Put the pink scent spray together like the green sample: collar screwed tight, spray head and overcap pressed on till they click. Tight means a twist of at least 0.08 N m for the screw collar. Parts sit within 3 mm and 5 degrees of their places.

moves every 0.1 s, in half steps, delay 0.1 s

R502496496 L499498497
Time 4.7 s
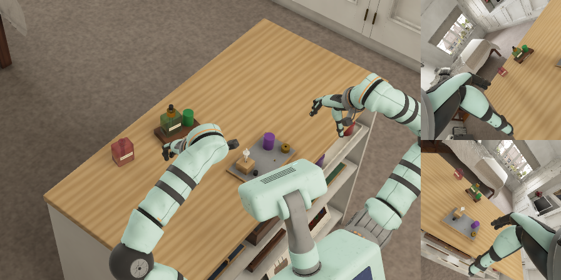C548 R589822555501600501436500576081t513490603i518589604m503589605e661826546 L497815507500600500565500424081t513510603i518411604m503410605e473803434

R503490495 L503490495e504494497
R503478493502500501500e510476487 L504476491502500501500e510474487
R506462492e520454476 L507460490e517454479
R507448490502500501500e522436468 L507448490502500501500e518442480
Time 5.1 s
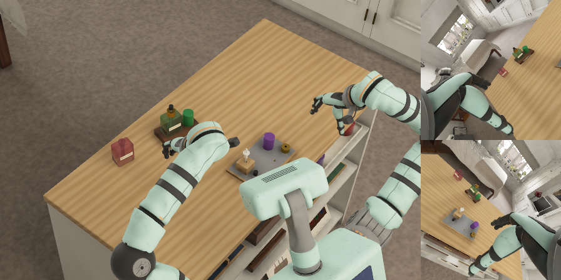C548 R589819555500600501436499576081t513490603i518589604m503589605e661824545 L497811506500600501565501424081t513510603i518411604m503410605e475800432

R506442492e521428461 L503442493e518442484
R502450496e519432465 L499450497e514448489
R498458499e517436468 L498458499e511452492
R498460499e516436470 L497460501e511454492
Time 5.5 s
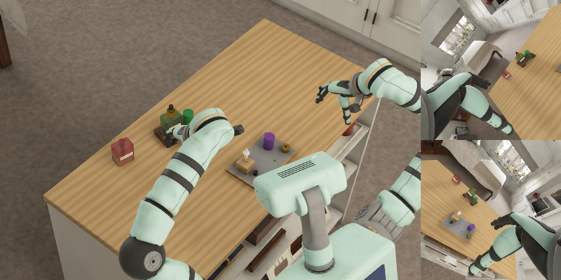C548 R590808554500600501436499576081t513490603i518589604m503589605e666808537 L498800505500600501565501424081t513510603i518411604m503410605e479787428

R501460498e516438472 L498460499e511454492
R501460498e514438471 L499460497e508456493
R499460497e513434468 L499462497e507458494
R498462499e511432468 L498462499e507456494
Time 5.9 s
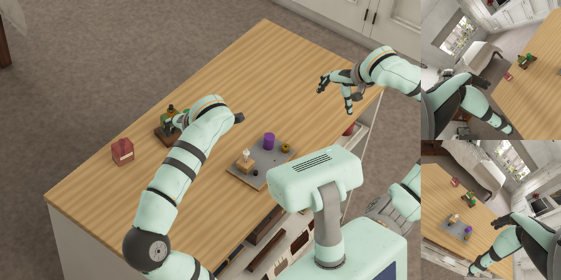C548 R590799554500600501436499576081t513490603i518589604m503589605e669794530 L498791505500600501565501424081t513510603i518411604m503410605e482776425

R497462501e509430467 L497462501e509456495
R497464501e507430466 L497466501e508458497
R497474501500500500500e505436471 L497476501500500500500e504464497
R497488501e501454479 L495490502e500478500
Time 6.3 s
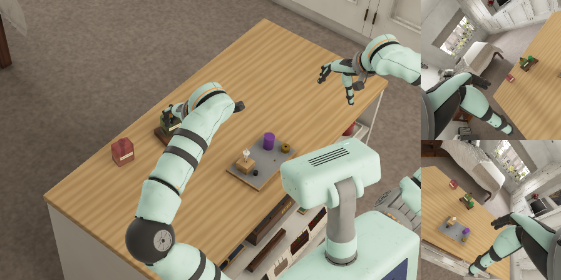C548 R589791555501600501436500576081t513490603i518589604m503589605e672775520 L498783506500600501565501424081t513510603i518411604m503410605e484764424

Re499480488 L496500500498500499500
hold
hold
hold
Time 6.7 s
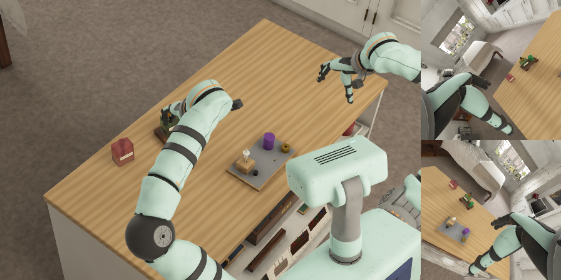C548 R589792555501600501436500576081t513490603i518589604m503589605e672772518 L497784507500600499565499424081t513510603i518411604m503410605e484763424

R503494495500500500500
L503494495 B505501495
B517503483
B531506470
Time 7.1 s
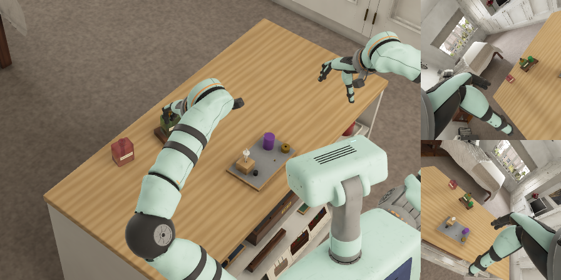C548 R590791556500600501437499578081t513490603i518589604m503589605e671772519 L498783510499600500563501422081t513510603i518411604m503410605e481763429

B537507463
B534506466
B523504478
hold
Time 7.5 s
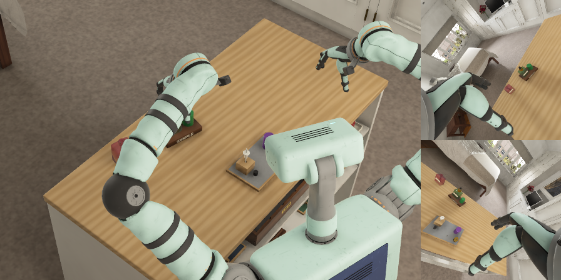C548 R588792568502600500445501583081t513490603i518589604m503589605e669772520 L491785530501600499556499417081t513510603i518411604m503410605e472763446

L520484477504500501500
hold
L499498497
hold
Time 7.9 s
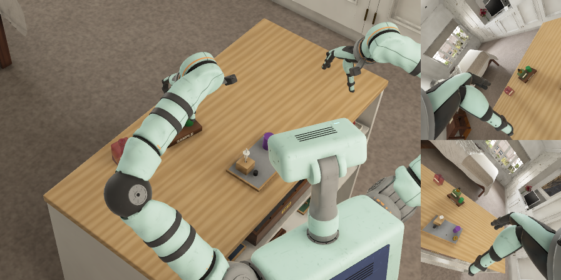C548 R592790565500600501445499583081t513490603i518589604m503589605e669772520 L495782527500600501555501417081t513510603i518411604m503410605e471762448

hold
hold
hold
hold
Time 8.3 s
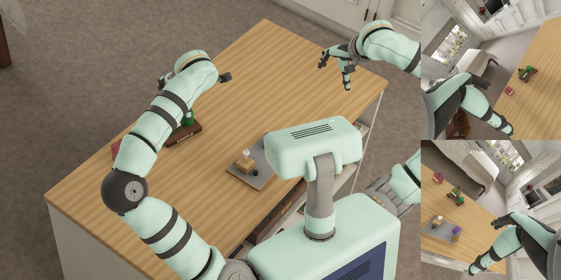C548 R590791567501600501445500584081t513490603i518589604m503589605e668772520 L493784530500600500555500417081t513510603i518411604m503410605e471763448

hold
E507506
E527524
E551547
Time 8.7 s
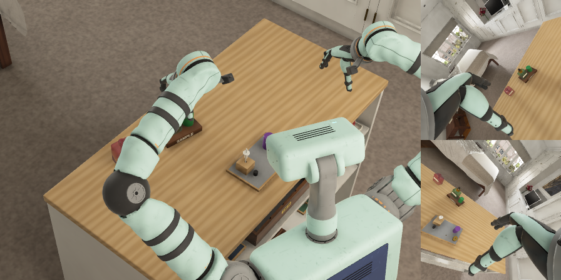C548 R590791567501600501445500584081t513490603i518589604m503589605e668772520 L494783529500600500555500417081t513510603i518411604m503410605e471763448

E565559
E557552
hold
hold
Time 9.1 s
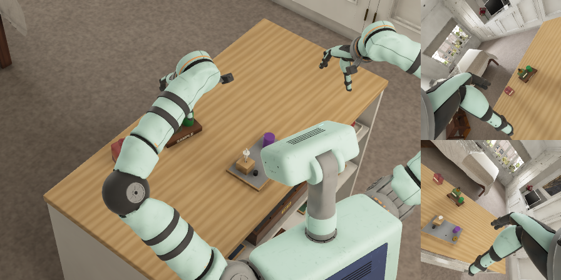C548 R590791567501600501445500584081t513490603i518589604m503589605e668772520 L494783529500600500555500417081t513510603i518411604m503410605e471763448

hold
hold
hold
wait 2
R509516501t500505501i500495501m500495500 L486514502505500493500t500495501i500505501m500505500
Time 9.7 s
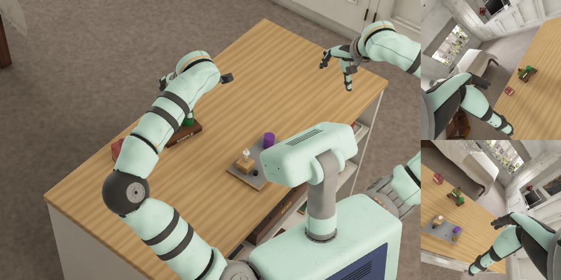C548 R590791567501600501445500584081t513490603i518589604m503589605e668772520 L494783529500600500555500417081t513510603i518411604m503410605e471763448

R517536507t500510501i500490501m500489500 L469534510509498487500
R521552515t500511501i500488501m500488500 L451552517516498482500i500505501m500505500
R522566518502498501500t500512500i500488500m500488500 L440564521519498477500t500495500i500504500m500505500
R516578516t500511500i500489500m500488500 L435572522520498475500t500494501i500503501m500502500
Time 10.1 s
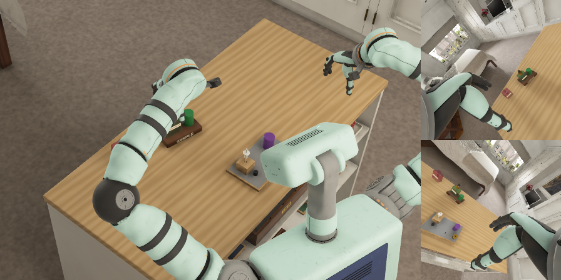C548 R594799569500600501445500584069t513498605i518579606m503580605e673780525 L488791532509599507556500417077t513506604i518416605m503415605e464769446

R506584512501498498500t500511500i500490500m500489500 L433576521521498473500t500482501i500511501m500505500
R488584506501498498500t500506500i500497500m500498500 L433578518523498472500t500496500i500502500m500502500
R467578501503498500500t501517498i500490499m500495499 L430578519523498472500t500487500i500508500m500506500
R447568499t500503500i500498500m500497500 L429580523521498474500t500509499i500495499m500499500
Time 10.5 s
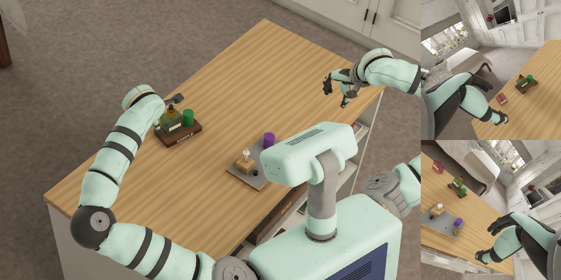C548 R594817572500600502443499582045t513510605i518568606m503568605e677786526 L474808539529593521558501418059t513493605i518424606m503420605e453784441

R432556496500498500500t501510499i500491499m500494500 L431582527521498474500t500508499m500499500
R421544493500498503500t500495500i500502500m500499500e427612630 L431580527524498473500
R415536491 L431580524524498473500
R414532483504498501500 L432578523523498472500
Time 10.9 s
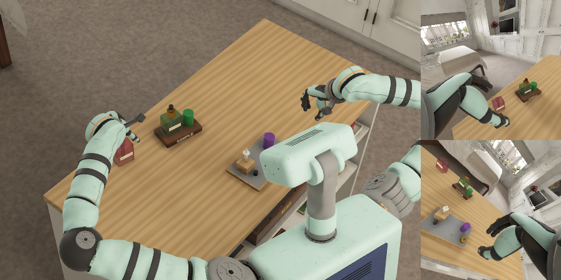C548 R580831573499600502443498582031t513519604i518561605m503564605e667803549 L460826546547581535559501419068t513500605i518420606m503420605e447799438

R415532478504496501500i500502500 L432580523523496472500t500501500
R415534481 L434582524523496472500
R416536484500498503500 L436584528521496473500
R419540486 L448590534523496475500
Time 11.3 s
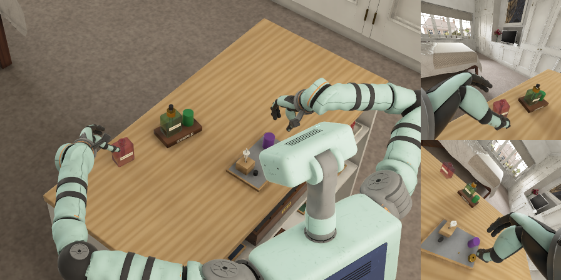C548 R558840570499600504441496581039t513513604i518565605m503565605e641817567 L443845554564560548560500420070t513502604i518420605m503420605e445823443

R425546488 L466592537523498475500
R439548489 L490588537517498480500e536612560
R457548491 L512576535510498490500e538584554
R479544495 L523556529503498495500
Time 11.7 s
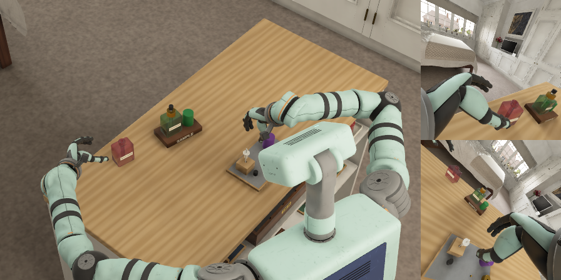C548 R542851568499600504441496580039t513513604i518565605m503565605e626825570 L437865562572542556561500421070t513502604i518420605m503420605e452845454

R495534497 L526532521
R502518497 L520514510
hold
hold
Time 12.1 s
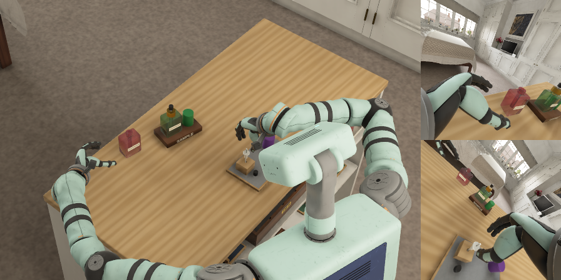C548 R540857568498600504441496580039t513513604i518565605m503565605e625829570 L441872566572541556562500421070t513502604i518420605m503420605e454848456

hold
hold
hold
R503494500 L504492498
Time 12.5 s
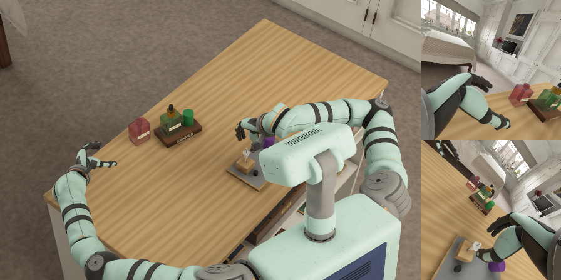C548 R540857568498600504441496580039t513513604i518565605m503565605e626829570 L441872566572541556562500421070t513502604i518420605m503420605e454848456

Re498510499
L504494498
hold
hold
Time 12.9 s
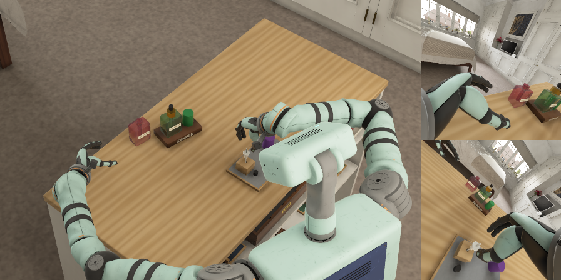C548 R540857568498600504441496580039t513513604i518565605m503565605e626830570 L442871566572541556562500421070t513502604i518420605m503420605e454848456

L512496518502496501500t500498500i500501500m500501500
L523496543502490501500t500496501i500502500
L532498565500486500500t500488501i500507501m500504500
L541500576500484500500t500499500i500501500m500501500
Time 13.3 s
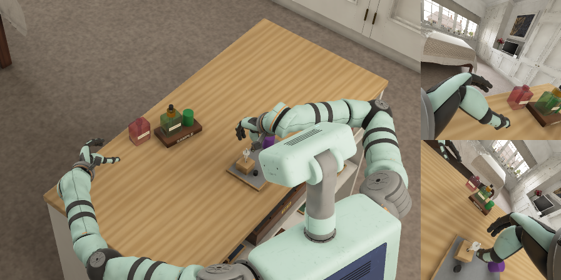C548 R540857568498600504441496580039t513513604i518565605m503565605e626830570 L444872571570540559564501423067t513501604i518421605m503420605e455848459

L549506579500486500500
L553514574500490500500t500505499
L551518559
L546518543
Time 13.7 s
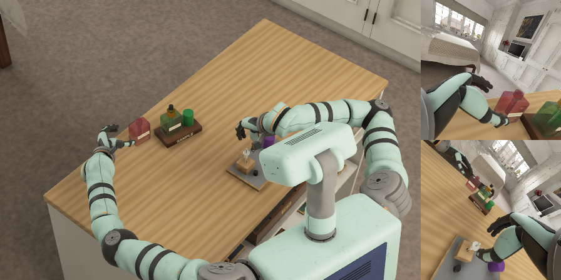C548 R540857568498600504441496580039t513513604i518565605m503565605e625830570 L454874588565540565571500430064t513499605i518422606m503422605e463847473

L536514528
L527510517
L515502506
hold
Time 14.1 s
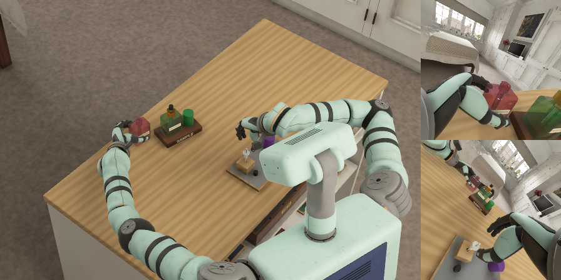C548 R540857568498600504441496580039t513513604i518565605m503565605e625830570 L462878596564540565571500430065t513500604i518422606m503421605e471849481

hold
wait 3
L502494494
hold
L503496492
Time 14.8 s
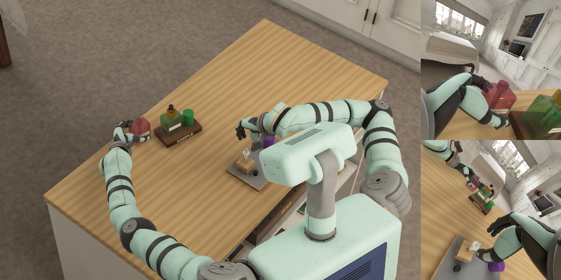C548 R540857568498600504441496580039t513513604i518565605m503565605e626830570 L462878596564540566572500430066t513500604i518422606m503421605e471849481

hold
hold
L504494498t500496500i500502500m500503500
L507494497t500494500i500504500m500505500
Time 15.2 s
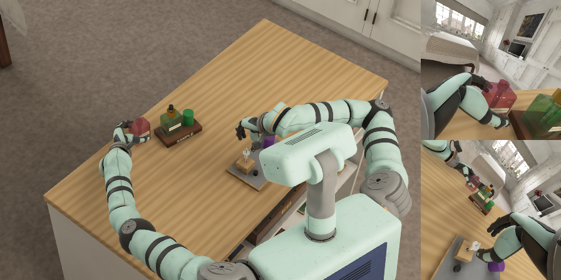C548 R540857568498600504441496580039t513513604i518565605m503565605e626830570 L462879596564540566572500430065t513500604i518422606m503422605e471849481

Lt500494500i500504500m500505500
L503494495t500494500i500504500m500505500
Lt500495500i500504500m500505500
Lt500495500i500504500m500505500
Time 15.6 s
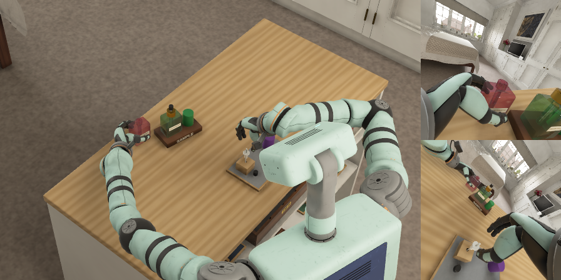C548 R540857568498600504441496580039t513513604i518565605m503565605e626830570 L463878596564540566572500430053t513493604i518426605m504428605e471849481

Lt500495500i500504500m500505500
Lt500495500i500504500m500505500
Li500505500m500505500
Lt500496500i500505500m500505500
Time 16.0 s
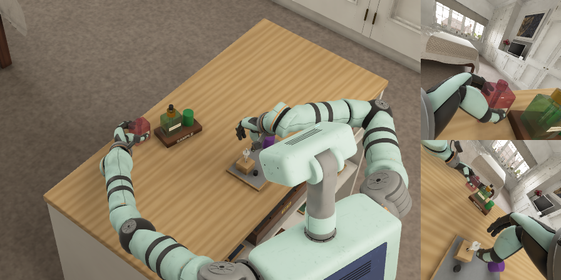C548 R540857568498600504441496580039t513513604i518565605m503565605e626830570 L463878596564540566572500430043t513488604i518431605m504433605e471849481

Li500505500m500505500
Lt500501500i500505500m500500499
Li500505500m500499500
Lt500495499i500503499m500503499
Lt501485498i500508498m500506499
